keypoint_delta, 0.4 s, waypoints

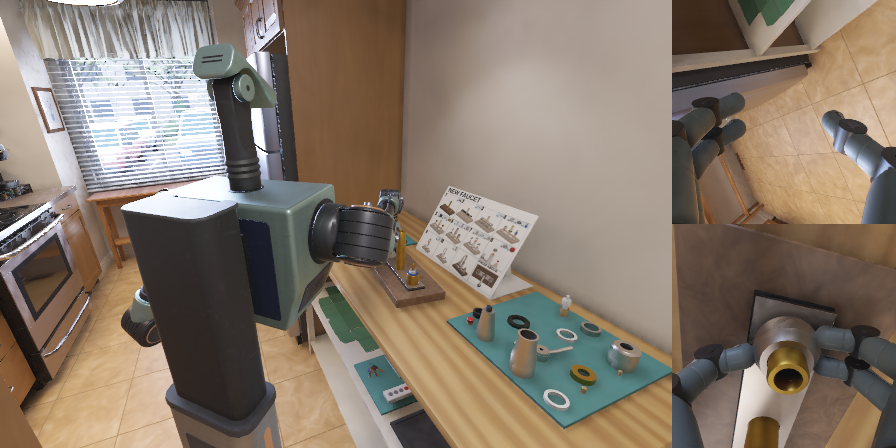R 183 592 1137, 1 100 1, 87 -1 49, 40, tips 0 -28 129, 12 29 131, -12 28 131. L -313 697 1125, 17 72 68, -22 70 -68, 60, tips 0 39 145, 12 -38 147, -12 -38 146. Base. Camera 1498, -2 37 93, 100 5 0

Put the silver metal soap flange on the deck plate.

R500505499513500508488501494t500509496i500493498m500493498 L500505500499500501500500500t500500500i500500500m500500500 B500500500
